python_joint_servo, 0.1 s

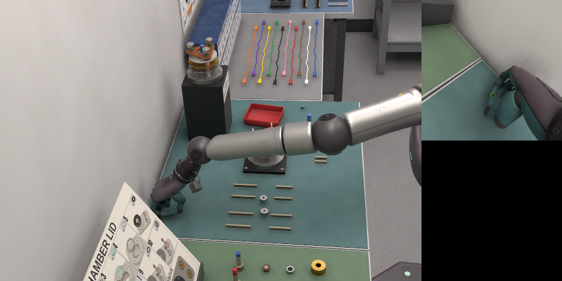R joints -30 94 -71 31 94 42 -31, 807 232 2, 1 1 -100, 94 35 1, 2, tips 18 34 106, 18 57 108, 7 45 63, -10 42 56, -22 42 51. Torso joints 754. Base. Camera 308 1378 1180, 23 -77 -60, -97 -23 -8
arm.servo_j([-0.525, 1.648, -1.233, 0.543, 1.649, 0.736, -0.536])
arm.gripper.move(0.002)
arm.move_thumb(0.018, 0.034, 0.106)
arm.move_index(0.018, 0.057, 0.108)
arm.move_middle(0.007, 0.045, 0.063)
arm.move_ring(-0.010, 0.042, 0.056)
arm.move_little(-0.022, 0.042, 0.051)
torso.move(0.754)
base.move(0.000, 0.000, 0.000)

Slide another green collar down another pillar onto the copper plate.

arm.servo_j([-0.556, 1.601, -1.217, 0.624, 1.655, 0.760, -0.587])
arm.gripper.move(0.000)
arm.move_thumb(0.018, 0.038, 0.104)
arm.move_index(0.019, 0.054, 0.106)
arm.move_ring(-0.011, 0.042, 0.057)
